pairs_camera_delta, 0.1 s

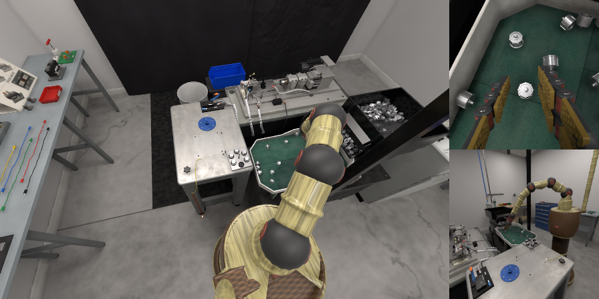R 597 -75 1256, 48 15 87, 57 70 -43, 40. Base. Camera 1039, 0 -53 -85

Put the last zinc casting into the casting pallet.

position x=+0 y=+9 z=+12 | base forward=+0 left=+0 turn_left=+0.0
